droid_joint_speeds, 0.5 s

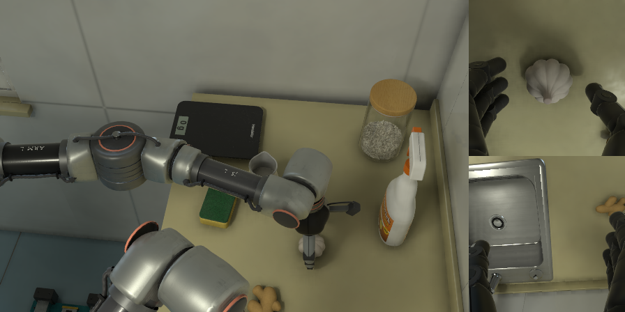R joints 108 -1 -71 51 93 -115 -34, 669 -32 292, 0 0 -100, 0 100 0, 126, tips 0 -75 145, 23 74 147, 0 74 147, -23 74 147. L joints 89 17 -84 35 83 -86 108, 804 324 35, 11 0 -99, 0 -100 0, 87, tips 0 53 145, 23 -51 147, 0 -51 147, -23 -52 146. Torso joints 653. Base. Camera 745 -284 1101, -9 60 -79, 99 12 -2

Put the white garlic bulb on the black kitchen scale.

[0.00, 0.00, 0.00, 0.00, 0.00, 0.00, 0.00, 0.00, 0.000, 0.000, 0.000, 0.000, 0.000, 0.000, 0.000, 0.000, 0.000, 0.000, 0.000, 0.000, -0.03, -0.01, 0.00, -0.02, -0.01, 0.03, -0.01, 0.31, 0.000, 0.000, 0.000, 0.000, 0.000, 0.000, 0.000, 0.000, 0.000, 0.000, 0.000, 0.000, 0.000, 0.000, 0.000, 0.000]
